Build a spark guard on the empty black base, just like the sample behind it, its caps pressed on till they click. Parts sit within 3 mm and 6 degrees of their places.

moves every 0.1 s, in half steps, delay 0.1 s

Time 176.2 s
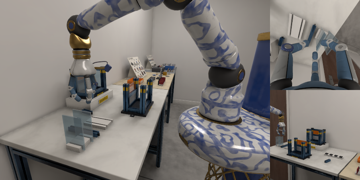C516 R453548373500600500460501408039t500473647i524514647m477514647e529464353

R487502471499484501500
R496500493
hold
hold
hold
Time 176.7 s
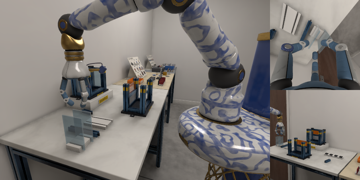C516 R450548368500600500470500405039t500473647i524514647m477514647e527467351

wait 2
R500524503
R500546506
R498548504
R500538500
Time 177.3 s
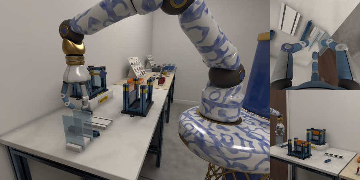C516 R450553369500600500469500405039t500473647i524514647m477514647e526468351

R501522499
R500506500
R500500500
hold
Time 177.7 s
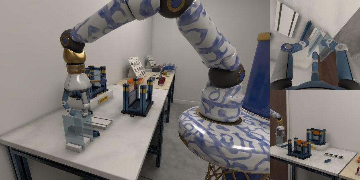C516 R450559369500600500469500405039t500473647i524514647m477514647e525470351

Rt500510500i491495500m508495500
Rt500508503i493496501m507496501
Rt500509502i492495500m507496500
Rt500512499i493496499m507496499
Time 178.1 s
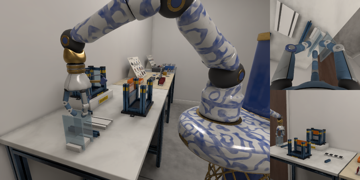C516 R450559369500600500469500405025t500480648i518510648m482510647e525470350

Rt500511498i494497499
hold
Rt500504499
Rt500506498i497497499m503497500
Rt500508497i496496498m505496500
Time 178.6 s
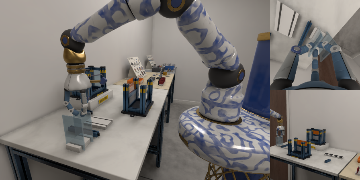C516 R450559369500600500469500405011t500490648i513508647m487508647e525469350

Rt500509496i495494497m506495499
Rt500510495i495493496m506494498
Rt500510494i495492495m506493496
Rt500510493i495491495m504492495
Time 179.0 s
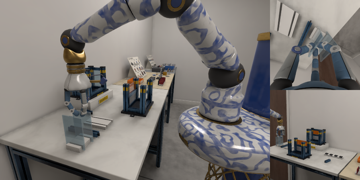C516 R450559369500600500469500405008t500491647i512508647m489508648e525469350

R500498500
R500490500
R500480500
R500466500
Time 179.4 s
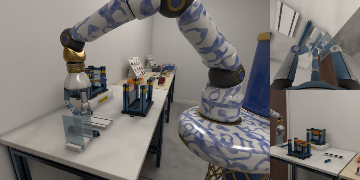C516 R450557369500600500469500405008t500491646i512507646m489507646e525469351

R501454501
R503444503e511486501
R504438507
R514444522
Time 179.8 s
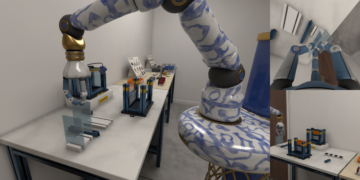C516 R450547369500600500470500405008t500491646i512507646m489507646e527466351

R526448544
R539454564
R547458579
R549460585
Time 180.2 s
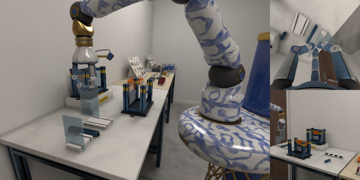C516 R457536380500600500469500405008t500491646i512507646m489507646e533459356

R549460585
R552458585500500500500e530474530
R552458585
R551458584
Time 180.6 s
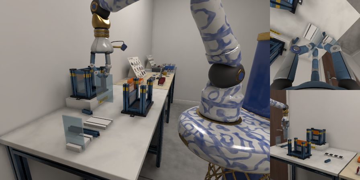C516 R468527399499600499469499405008t500491646i511507646m489507646e540452363

R549458585
R549460585
R551460584499500499500
R549460585
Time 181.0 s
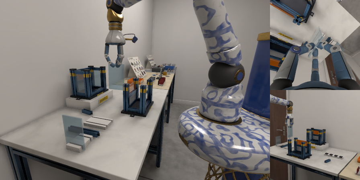C516 R479518418499600499470499405008t500491646i511507646m489507646e546448371

R551462586
R552472588e501500528
R552478588e496502528
R552482588e494504535
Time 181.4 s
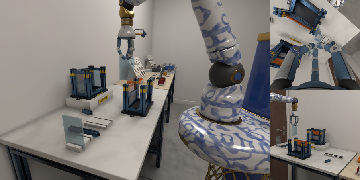C516 R491510437499600499470498405007t500491646i511507646m489507646e548446379

R553482589500500500500e492508539
R555482591e491510543
R553482589e489512548
R551482586e487516552
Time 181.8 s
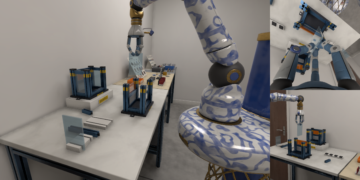C516 R503506457499600498470498405007t500491646i511507646m489507646e546448388

R548488581e490518552
R540508569e491516543
R530530551e491514532
R517542528e494508514
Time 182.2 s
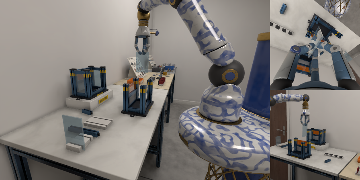C516 R512507473499600498470498405007t500491646i511507646m490507646e544452399

R508544512e494504503
R503528503
hold
hold
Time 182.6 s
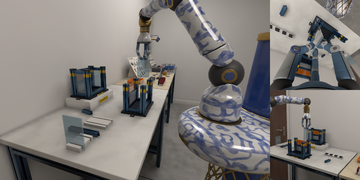C516 R514514476499600498470498405007t500491646i511507646m490507646e543453401

hold
hold
hold
hold
R507500499504504507500
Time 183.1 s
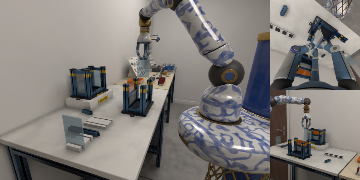C516 R514514476499600498470498405007t500491646i511507646m490507646e543453401

R514504498508504512500
R513504496508504509500
R506506497504502504500
R501508499501502501500
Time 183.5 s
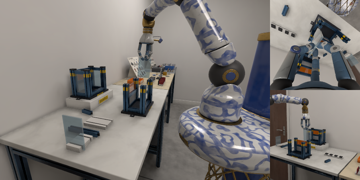C516 R516515476493600503467500406007t500491646i511507646m490507646e547450397

R501508499
R503506497500502500500
R503504497
R500504500499498499500
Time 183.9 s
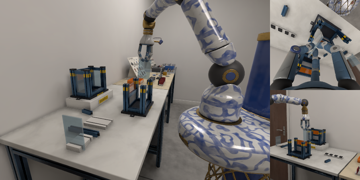C516 R516517475493600503466500406007t500491646i511507646m490507646e547449397

R496504501499496496500
R494506503497498494500
R493504501497500494500
R491504502499500493500
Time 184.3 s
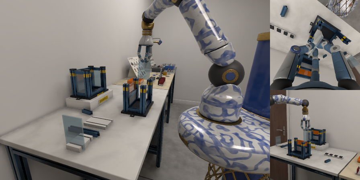C516 R516518475496600502467500406007t500491646i511507646m490507646e546450398

R490504504499500493500
hold
R499502501
hold
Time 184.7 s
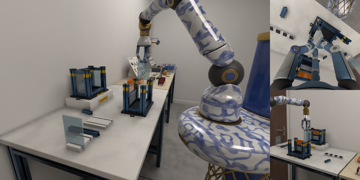C516 R514519476500600501467501406007t500491646i511507646m490507646e542453399

hold
R500520500
R500544500
R500558500
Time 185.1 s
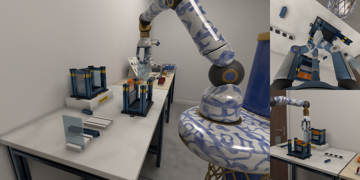C516 R514522476499600501467501406007t500491646i511507646m490507646e542453399

R500562500e480512502
R500562500
R500562500
R500562500
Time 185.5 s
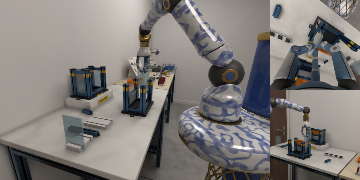C516 R514536476500600501467500406007t500491646i511507646m490507646e539455400

R500560500500500500500
R500554500
R500542500
R500528500
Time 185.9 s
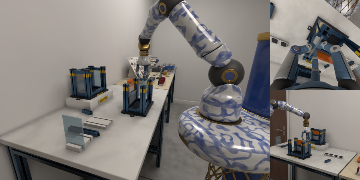C516 R514549476500600500467500406007t500491646i511507646m490507646e536458402

R500518500
R500512500
R501508499
R500504500
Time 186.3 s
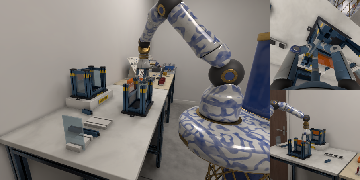C516 R514553476500600500467500406007t500491646i511507646m490507646e534460403

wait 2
R499502499t500501500i501500501m499500500
R500496497i500500501e495502494
R500472497t500499500i501500500
R497444497i501500499m499500500
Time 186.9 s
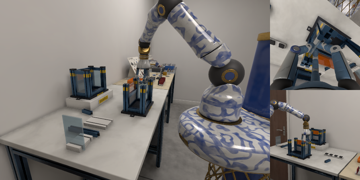C516 R514553476500600500467500406009t500490647i511508646m489508646e534460403

R495430488t500499499i502500499m498500500
R490434477t500498499i503501500m498501500
R474456456t500498499i503501500m498501500
R462480437t500496500i501501500
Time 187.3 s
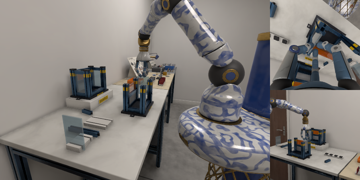C516 R513540473499600501467501406012t500488646i513508646m488508646e538455398

R456498421m499500500e501488448
R450506411t500497501i500500501
R446510406m499500500
R448510407t500499500
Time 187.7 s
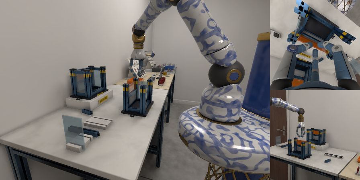C516 R503538456500600501467501406017t500484646i514509646m486509646e540452387

R448508407
R447510408
R447510408e497504457
R448508407497498500500e494506457
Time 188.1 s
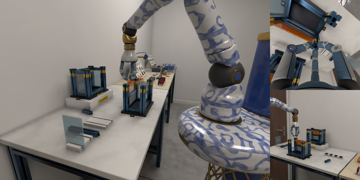C516 R491540436500600501467501406018t500483646i514509647m486509646e541450377

R447508405
R447510408
R447510408
R448510407
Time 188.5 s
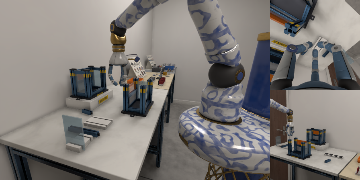C516 R480542415500600501468501405018t500483646i514509647m486509646e540452368

R447510405
R446508406500498500500e481524458
R447510408e480526459
R447510405e479528462
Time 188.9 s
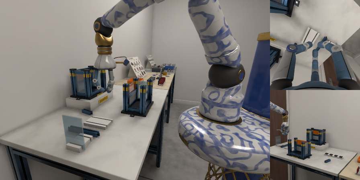C516 R468544394501600501468501405018t500483646i514509647m486509646e537456359

R447510405e479530465
R447510408e476534468
R447508408e475536469
R451508412499498501500e475538472
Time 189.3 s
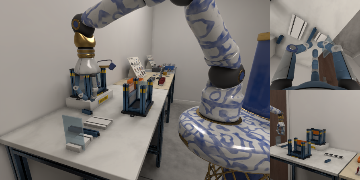C516 R456547373501600501469501405018t500483646i514509647m486509646e531463351

R460508428e478534479
R472506447e485526486
R484502474
hold
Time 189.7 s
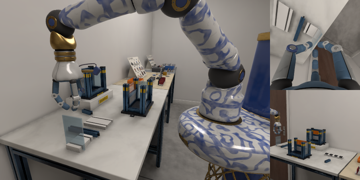C516 R447548357501600501469501405018t500483646i514509647m486509646e526471346

hold
hold
hold
hold
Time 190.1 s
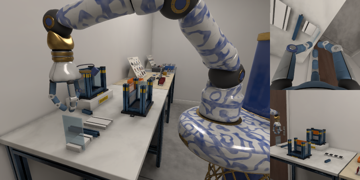C516 R447548356500600500469500405018t500483646i514509647m486509646e526471346

hold
R499524501t500494500i505503500m494502500
R497548503t500490500i509505500m491505500
R499550501
R500540500
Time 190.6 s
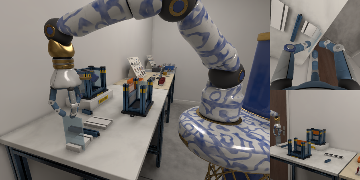C516 R446555357500600500469500405030t500476646i519512647m480511646e525473346

R500522500
Rm499500500
hold
hold
Rt500508502i493496501m507496501
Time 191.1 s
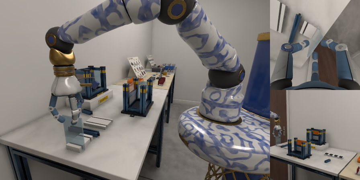C516 R446559357500600500469500405038t500473646i523514647m477513646e524474345

hold
Rt500509502i493495501m507496501
Rt500513499i492495499m508496499
Rt500511498
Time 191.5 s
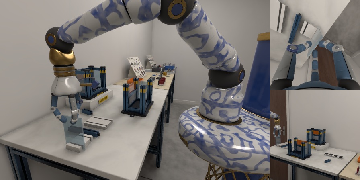C516 R446559357500600500469500405022t500482649i517510648m483510648e524474345

hold
Rt500504498
Rt500506498i497498499m502497500
Rt500508497i496497498m503496499
Rt500510496i496495497m504494499
Rt500510496i496494497m504493498
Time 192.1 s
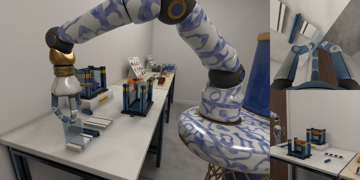C516 R446559357500600500469500405010t500491647i512508647m488508647e524474345

Rt500511495i496493496m504492497
R501498501t500511494i496491496m504492496
R500490500
R500480500
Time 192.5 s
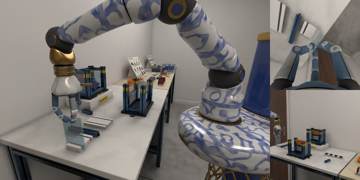C516 R446559357500600500469500405008t500492647i512508646m488508647e524474345

R500466500
R501454499
R501446501e510486502
R505440506e511484503
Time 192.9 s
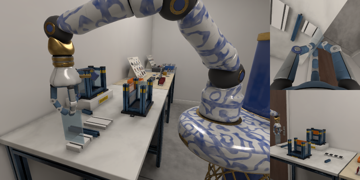C516 R446551356500600500469500405008t500491647i512507646m488508647e525472346

R515444519
R528450540
R539454559
R550456571497500500500
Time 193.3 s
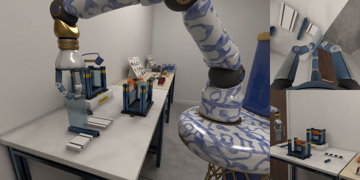C516 R451539363500600500469500405008t500491647i512507646m489508647e529466348

R555458577
R557458578
R555458577e540464526
R554458578
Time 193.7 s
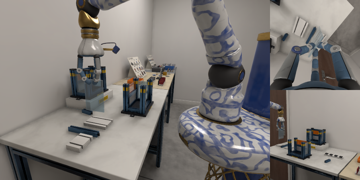C516 R463529379499600499469498405008t500491647i512507646m489508647e539455356

R554458578
R554458578500502500500
R555458577
R555458577
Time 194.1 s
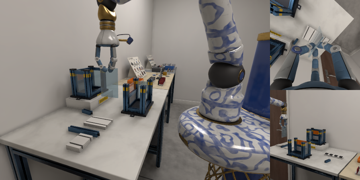C516 R475520396498600498469498405008t500491647i512507646m489508647e548448363

R554460575
R554458578
R554458578e520490525
R554460575499500499500e517494522
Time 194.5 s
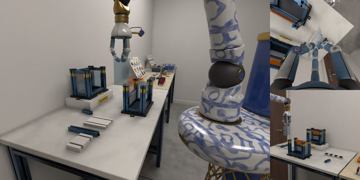C516 R487511413498600498469498405008t500491647i512507646m489508647e556443371

R550468571e514494522
R545478565e509496519
R537504553e504498513
R529528541500500500500e500500508
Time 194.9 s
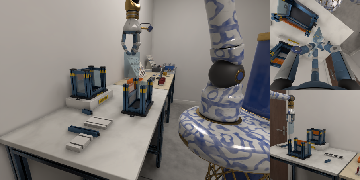C516 R497505429499600498469497405008t500491647i512507646m489508647e559442376

R517542525
R508544512
R503528503
hold
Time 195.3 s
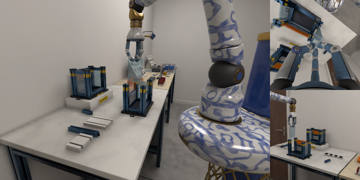C516 R501514433499600497469497405008t500491647i512507646m489508647e558442377

hold
hold
hold
hold
hold
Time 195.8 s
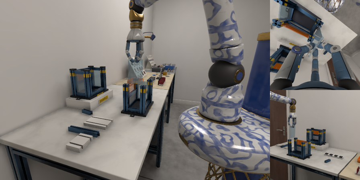C516 R501514433499600498469497405008t500491647i512507646m489508647e558442377

R504498496508500506500
R510500493514500512500
R510504493511500512500
R506506497504500507500
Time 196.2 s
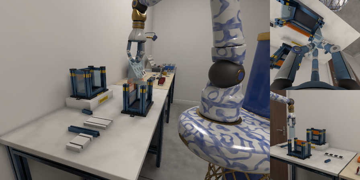C516 R502514433493600504469501405008t500491647i512507646m489508647e566440378

R500508497500502503500
R501508499500504500500
R503506497
R503506497
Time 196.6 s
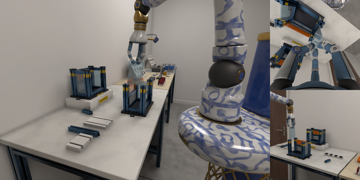C516 R502516432491599505467502406008t500491647i512507646m489508647e570439379

R500504500499498499500
R496504501499496496500
R491504502497498494500
R491504502497500494500
